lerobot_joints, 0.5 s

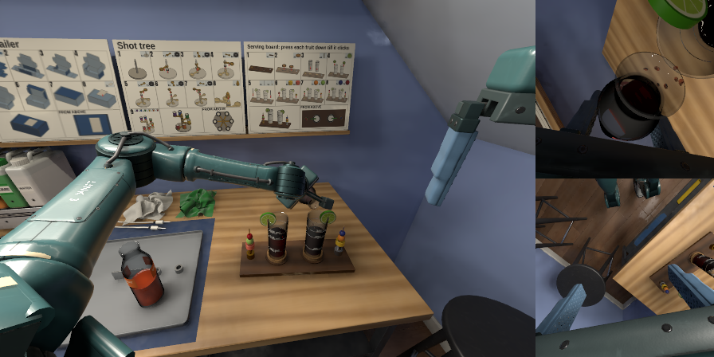R joints 120 29 -72 100 -55 115 -97, 338 -101 406, 0 0 -100, 0 100 0, 110. L joints 100 39 -107 103 39 -64 146, 623 167 188, 81 5 -58, -53 47 -70, 58. Torso joints 437. Base. Head 26 29. Camera 112 40 512, 79 38 -48, 43 -90 0
{"right_j1.pos": 120.1, "right_j2.pos": 29.5, "right_j3.pos": -71.9, "right_j4.pos": 100.2, "right_j5.pos": -55.1, "right_j6.pos": 114.6, "right_j7.pos": -97.0, "right_grip.pos": 100, "left_j1.pos": 99.8, "left_j2.pos": 38.7, "left_j3.pos": -107.0, "left_j4.pos": 103.2, "left_j5.pos": 38.8, "left_j6.pos": -63.9, "left_j7.pos": 146.4, "left_grip.pos": 52, "t1.pos": 437.3, "forward.pos": 0.0, "left.pos": 0.0, "turn_left.pos": 0.0, "pan.pos": 25.8, "tilt.pos": 28.6}

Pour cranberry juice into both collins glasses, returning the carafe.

{"right_j1.pos": 120.1, "right_j2.pos": 29.5, "right_j3.pos": -71.8, "right_j4.pos": 100.2, "right_j5.pos": -55.1, "right_j6.pos": 114.6, "right_j7.pos": -96.9, "right_grip.pos": 100, "left_j1.pos": 99.9, "left_j2.pos": 38.7, "left_j3.pos": -107.0, "left_j4.pos": 103.3, "left_j5.pos": 38.6, "left_j6.pos": -64.1, "left_j7.pos": 146.5, "left_grip.pos": 42, "t1.pos": 437.4, "forward.pos": 0.0, "left.pos": 0.0, "turn_left.pos": 0.0, "pan.pos": 25.8, "tilt.pos": 28.6}
